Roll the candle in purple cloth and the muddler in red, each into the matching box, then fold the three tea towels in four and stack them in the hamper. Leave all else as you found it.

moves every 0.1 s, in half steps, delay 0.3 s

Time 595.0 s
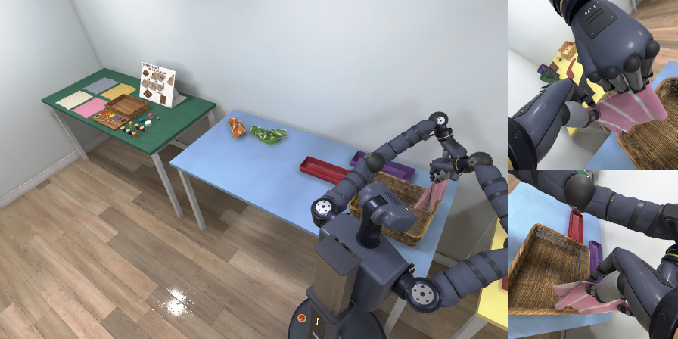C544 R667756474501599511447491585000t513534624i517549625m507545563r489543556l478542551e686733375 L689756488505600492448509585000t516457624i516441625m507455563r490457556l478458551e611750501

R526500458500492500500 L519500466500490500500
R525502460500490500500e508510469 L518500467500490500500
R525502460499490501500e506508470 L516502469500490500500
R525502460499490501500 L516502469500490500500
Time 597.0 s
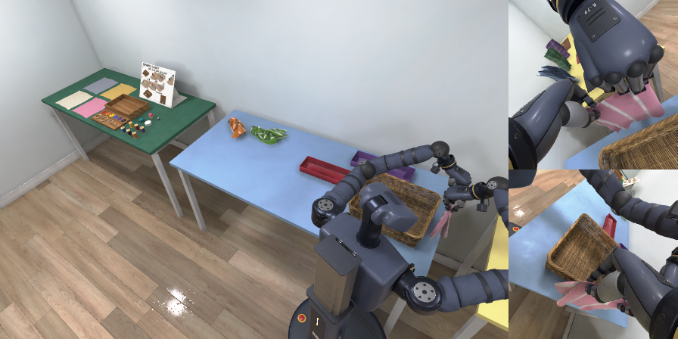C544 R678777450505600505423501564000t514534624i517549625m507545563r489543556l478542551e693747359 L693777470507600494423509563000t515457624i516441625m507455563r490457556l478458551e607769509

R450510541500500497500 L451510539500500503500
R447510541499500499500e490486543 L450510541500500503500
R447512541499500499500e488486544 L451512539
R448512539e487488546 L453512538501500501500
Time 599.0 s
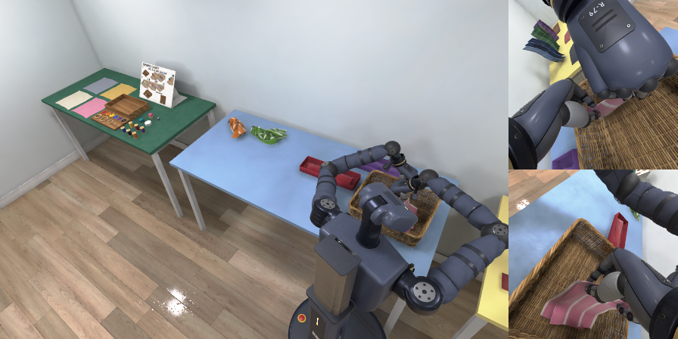C544 R639797481512599499423510563000t514534624i517549625m507545563r489543556l478542551e683745395 L655797501501600499422501563000t515457624i516441625m507455563r490457556l478458551e568784529

hold
hold
hold
hold
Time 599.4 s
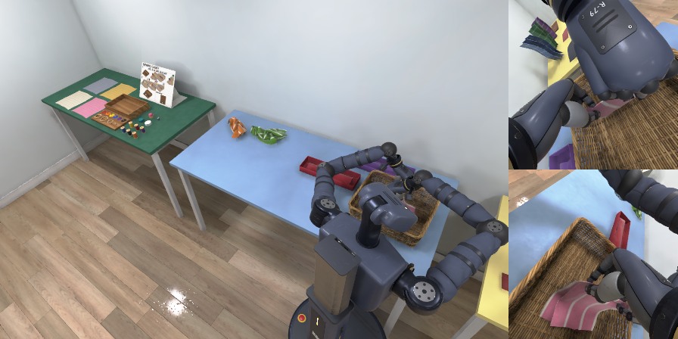C544 R637800483513599499423511563000t514534624i517549625m507545563r489543556l478542551e682746398 L653800503500600500423500563000t515457624i516441625m507455563r490457556l478458551e565785529

hold
hold
R496508501 L496506501
R492516506 L492514506
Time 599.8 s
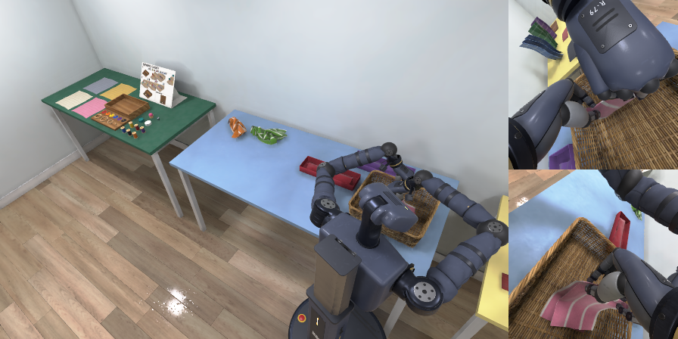C544 R637800483513599499423511563000t514534624i517549625m507545563r489543556l478542551e682746398 L653800503500600500423500563000t515457624i516441625m507455563r490457556l478458551e565785529

R487522510499500499500 L489522509501500501500
R486526512497500497500e488504521 L487526510
R485530510e488504521 L486530512501500501500
R482532513499500499500e488508521 L482532513
R480534515499500499500e485512527 L480534515500500503500
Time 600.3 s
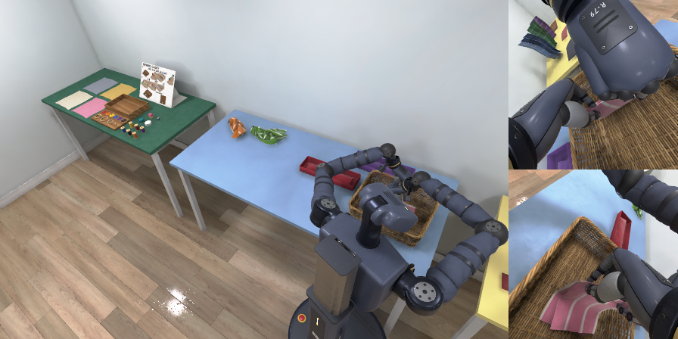C544 R636803485513599499423511563000t514534624i517549625m507545563r489543556l478542551e681747400 L652803504500600500423499563000t515457624i516441625m507455563r490457556l478458551e563786529

R479536516497500497500e484512526 L482534516501500504500
R479538516 L482536516
R478536517497500497500e485528527 L479536516501500501500
R478534517e486540529 L478536517501500501500
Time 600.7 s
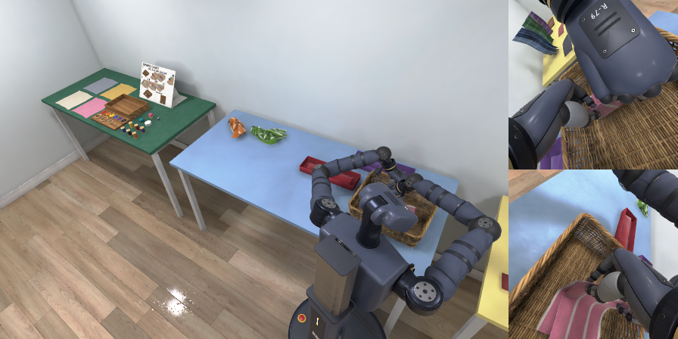C544 R632810487514599497423513563000t514534624i517549625m507545563r489543556l478542551e678749405 L648810507498600501423498563000t515457624i516441625m507455563r490457556l478458551e559788529

R478536517499500496500e486542526 L478536517503500503500
R479534516e486540523 L479534516
R479530516497500497500e483542523 L480530515503500503500
R482526516497500497500e485542519 L483526514503500503500
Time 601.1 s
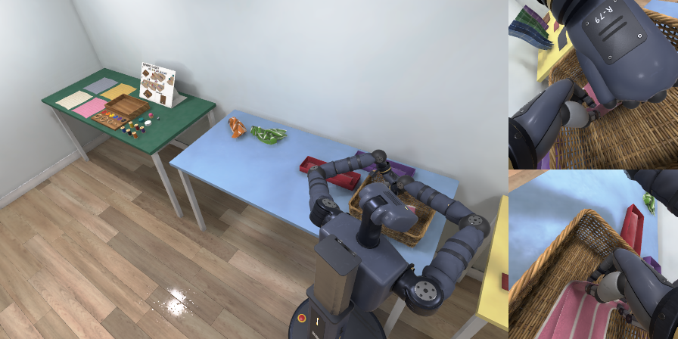C544 R627818491516599494424516563000t514534624i517549625m507545563r489543556l478542551e675755411 L644818511497600502423496563000t515457624i516441625m507455563r490457556l478458551e553791529

R482524513e485542519 L485524513503500503500
R486522512500500497500e488532513 L486520512503500503500
R489518509e488522513 L487516507
R493508504500500497500e493510510
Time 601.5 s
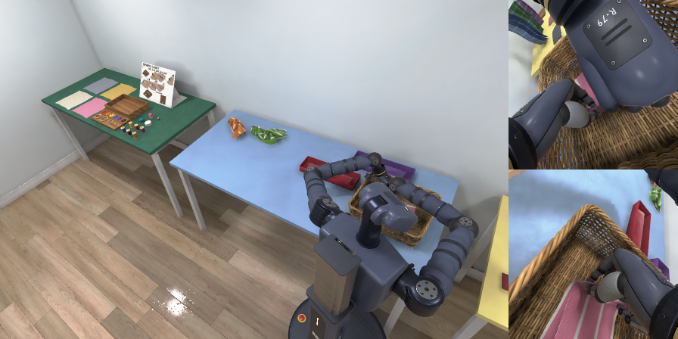C544 R623825495518598492424519562000t514534624i517549625m507545563r489543556l478542551e671764416 L640825514495600504423493563000t515457624i516441625m507455563r490457556l478458551e549792529

L499502501
hold
hold
hold
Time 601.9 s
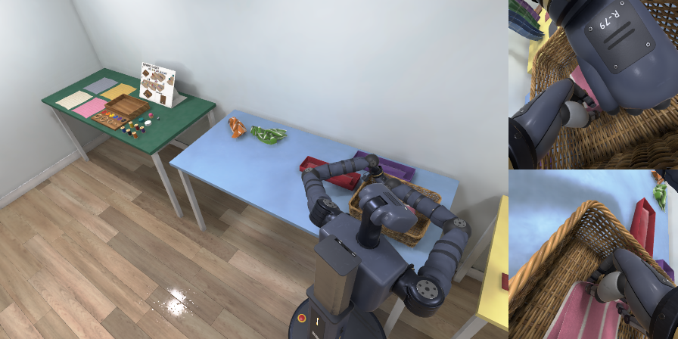C544 R621828497520598492425521562000t514534624i517549625m507545563r489543556l478542551e669769418 L637828516494600505423492563000t515457624i516441625m507455563r490457556l478458551e546793529

Rt502508498i501496498m500500502r500499502l500499501 Lt500497498i501506498m499500502r500501502l500501501
Rt502498500i499510501m500499506r500498505l501499503 Lt500509500i500496500m499500504r500502506l501501503
Rt501491500i498521501m500497509r501496507l501498507 Lt499518500i499490500m500502508r500503507l501502507
Rt501489500i498520500m500499509r500498507l501499504 Lt499518500i499488500m500501508r500501507l500501505
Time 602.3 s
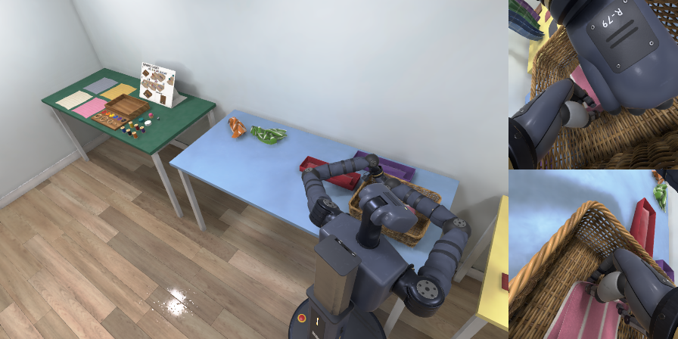C544 R621828497520598492425521562000t514534624i517549625m507545563r489543556l478542551e669769419 L637828516494600505423492563000t515457624i516441625m507455563r490457556l478458551e546793529

Ri499512499 Lt500512500i500492500m500500506
Rm500501502r500501503l500500502 Lt500504500i500497500m500500502r500500502l500500502
Rt500499500 Lm500500502r500500502
Rr500500501
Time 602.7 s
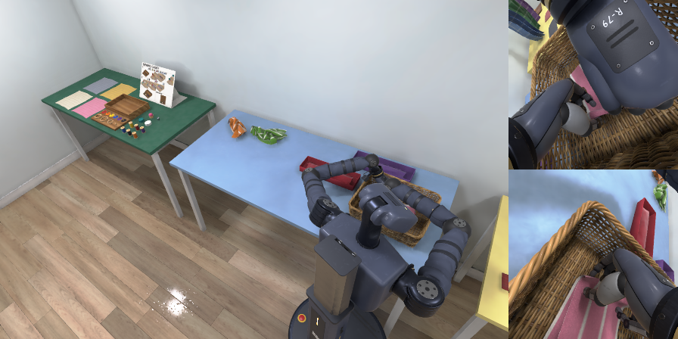C544 R621828497520598492425521562015t515525624i515569626m507543573r490540564l479540557e669769418 L637828516494600505423492563016t515474624i515431625m506457572r490460564l478460557e546793529

Rl500500501 Ll500500501
Ri500500501
hold
hold
Rl501499501
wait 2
R500484500 L500484497
R501466499500500503500 L500468497
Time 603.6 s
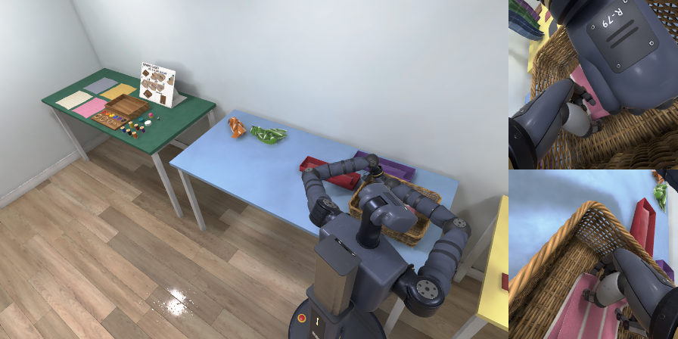C544 R621828497520598492425521562019t515523624i515571626m507543574r490540566l479539560e669769418 L637828516494600505423492563018t515476624i515430625m506457574r490460566l478460559e546793529

R503456497501498504500 L501456499
R503454497503498503500 L501454499
R504456499503500503500 L503456497500500503500e513480504
R503462500 L501462499e510480504
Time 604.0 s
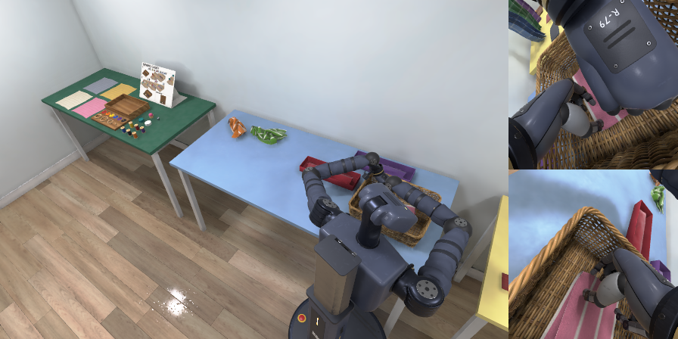C544 R621824496519598492424520562019t515523624i515571626m507543574r490540566l479539560e669768418 L637824516494600505423492563018t515476624i515430625m506457574r490460566l478460559e547792529

R501476499 L501478499
L500492500
hold
hold
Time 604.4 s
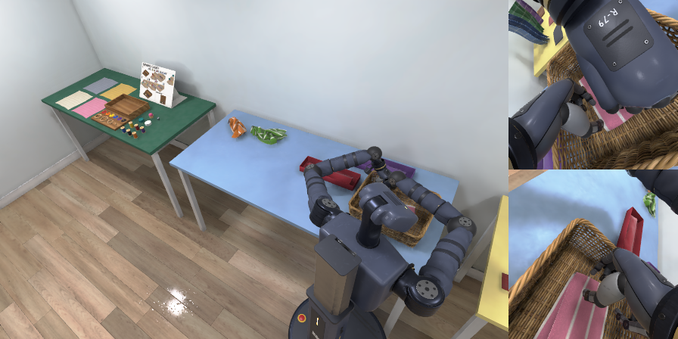C544 R621815496517598494424517562019t515523624i515571626m507543574r490540566l479539560e671764417 L637815516493600506423491563018t515476624i515430625m506457574r490460566l478460559e549788530

R503480497501504501500 L496480501500498497500
R506458494503510503500 L493458504500494497500
R507444490504512504500 L492444506500490497500
R508442489503514506500 L489442506497490497500
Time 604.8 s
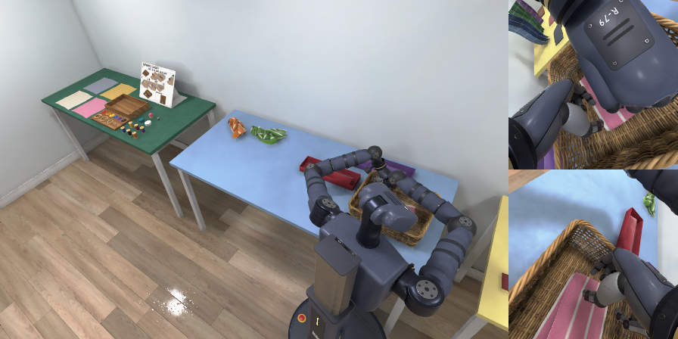C544 R621814496517598494424517562019t515523624i515571626m507543574r490540566l479539560e671763417 L637814516492600505423491563018t515476624i515430625m506457574r490460566l478460559e549787530

R510444487503516506500e514466480 L487444507497488497500
R511450486503518506500e516466474 L487452507497488497500
R512464484503522506500 L489464506499488499500
R517476483503526503500 L490476504499490499500
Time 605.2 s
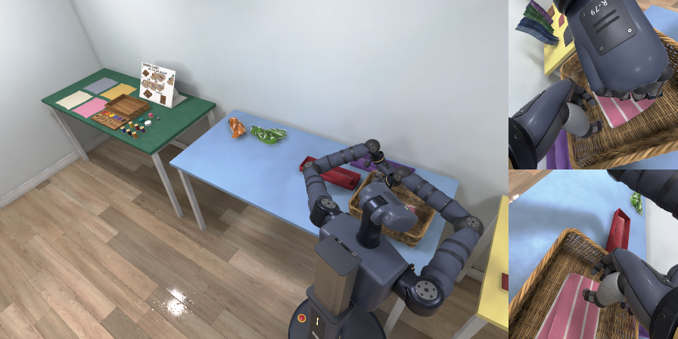C544 R623803494514599495430513570019t515523624i515571626m507543574r490540566l479539560e673758413 L635803517495600504419494558018t515476624i515430625m506457574r490460566l478460559e548784531

R519482480503528503500 L489482506500490497500
R519484480503528503500 L487484507500490497500
R522486477501530501500 L486486506500490500500
R524486475501532501500 L487486504500488500500
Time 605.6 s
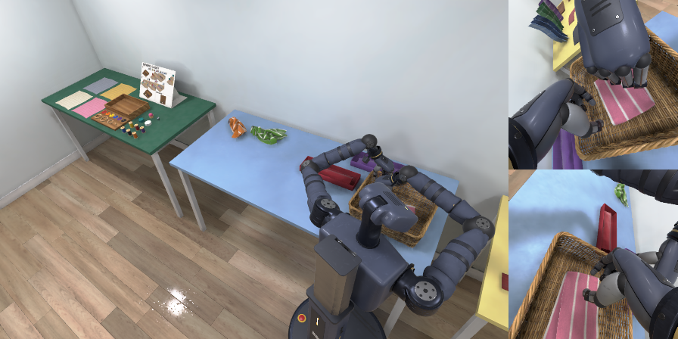C544 R626796491510599496443509581019t515523624i515571626m507543574r490540566l479539560e677752408 L633796518496600502414496551018t515476624i515430625m506457574r490460566l478460559e545781531

R528486474501532501500 L487486504500488500500
R529486473503534500500e513472463 L487486504499490499500
R531488471504534501500e513472460 L487488504499490499500
R531488471503534503500e512472459 L487490504500488497500
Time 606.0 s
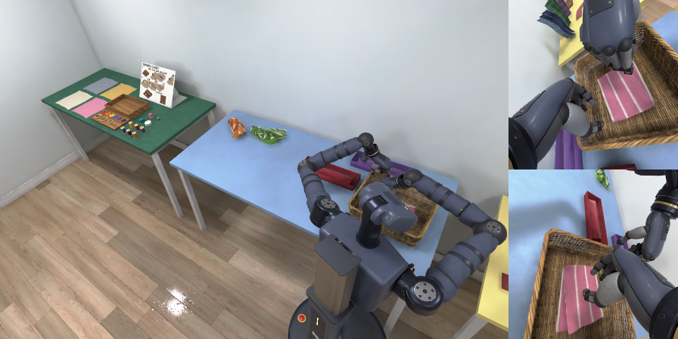C544 R631792486507600495463507593019t515523624i515571626m507543574r490540566l479539560e681748400 L630793520497600502410496543018t515476624i515430625m506457574r490460566l478460559e542779531

R533490468501532501500 L487490504501488499500
R535490467501532501500 L489490506500488500500
R538492467501532501500 L490490504499488499500
R538494467501532501500 L489492503499490499500
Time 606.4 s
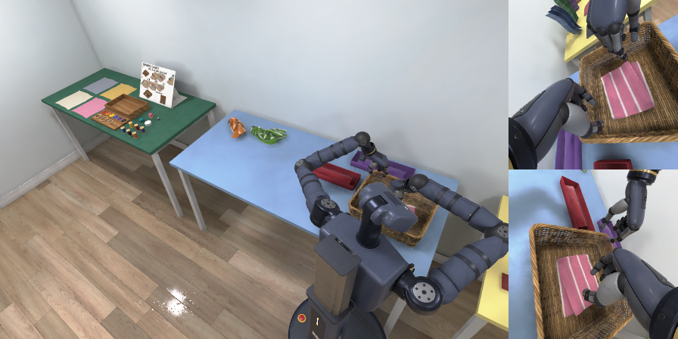C544 R637790479505600496487504599019t515523624i515571626m507543574r490540566l479539560e684742392 L628790521498600502407498536018t515476624i515430625m506457574r490460566l478460559e538778531

R538494467501532501500 L489496503500490500500
R539494465501532501500 L490496502500490500500
R540496467503530500500 L490496502499490499500
R539496468503528500500e506488462 L493496502500490497500
